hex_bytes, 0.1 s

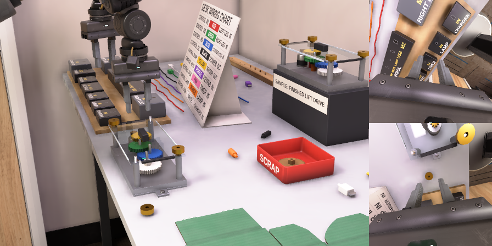R -130 387 1175, 0 100 -1, -96 0 -27, 38. L -240 318 1390, 0 100 0, -81 0 -59, 35. Base. Camera 1272, -1 35 94, 100 3 0

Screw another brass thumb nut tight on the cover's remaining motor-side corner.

7F47F48958087EF7DFA7D800800800800800800AE8800800800
